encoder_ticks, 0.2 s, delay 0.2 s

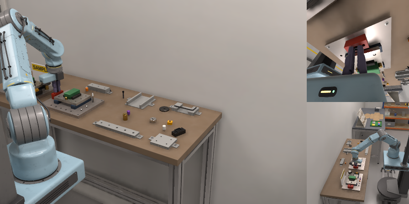R joints -57 48 -34 91 16 60 97, 520 330 57, 0 0 -100, 98 -22 0, 8. Torso joints 529. Base. Camera -611 -850 743, 78 45 -43, 50 -87 0
1405,2597,1663,3080,2234,2731,3154,8,529,0,0,2048

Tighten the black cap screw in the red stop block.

1322,2645,1511,3092,2354,2797,3571,0,529,0,0,2048
